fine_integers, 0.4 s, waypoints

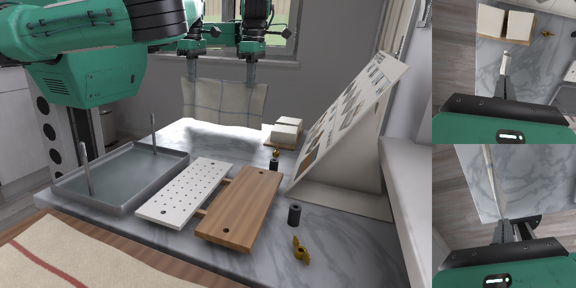R 339 142 941, 0 0 -100, 1 -100 0, 2. L 540 147 941, 0 0 -100, 0 -100 0, 2. Base. Camera 793 -641 1089, -39 83 -39, 90 43 1
33925,14227,94138,31409,101,-52,191,54010,14700,94080,31371,45,29,189,0,0,0

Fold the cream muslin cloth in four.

33979,14458,94456,31399,101,-68,0,54029,14919,94466,31385,34,-15,0,-7,-4,1
